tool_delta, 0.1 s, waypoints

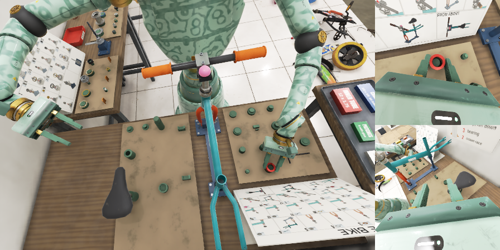R -399 424 195, 79 50 -35, -40 0 -92, 45. L 251 749 149, -22 74 -63, -95 0 32, 36. Base. Camera 787, -11 90 43, 99 13 0

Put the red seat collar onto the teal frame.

R500500500500500499500 L520499477500500500490 B500500500
